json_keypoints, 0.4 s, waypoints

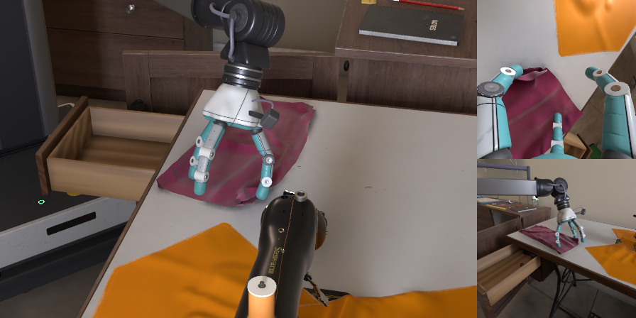R 1056 -3 793, 23 -41 -88, -54 -81 23, 115, tips 0 -67 148, 52 30 150, -59 37 149. Camera 1883 -503 1458, -71 46 -54, 54 84 0
{"arm": {"points": [1028.4, 45.7, 899.2, 1092.5, 51.3, 777.5, 1019.3, -57.8, 808.8], "thumb": [0.0, -67.0, 148.4], "index": [51.9, 29.9, 150.1], "middle": [-59.3, 36.6, 149.5]}}

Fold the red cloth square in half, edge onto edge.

{"arm": {"points": [1029.3, 42.4, 917.2, 1099.1, 56.5, 793.2, 1014.5, -69.0, 828.7], "thumb": [0.0, -75.8, 146.8], "index": [65.8, 38.3, 146.1], "middle": [-66.1, 37.6, 146.5]}}
